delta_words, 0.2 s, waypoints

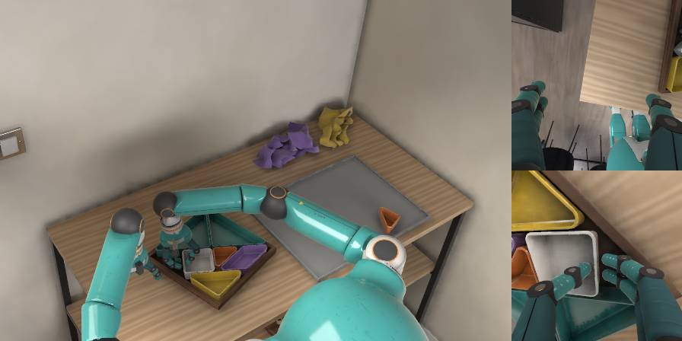R -110 1428 1241, 19 98 2, -97 19 -15, 14, tips 0 -16 145, 12 15 146, -12 15 146. L -211 1259 990, 0 100 0, 70 0 71, 126, tips 0 75 145, 12 -74 147, -12 -74 147. Base. Camera 1469, 5 65 76, 100 -7 0

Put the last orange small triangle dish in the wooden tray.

R right 0 open 6t500498500i500504500m500503500 L right 0 B500500500
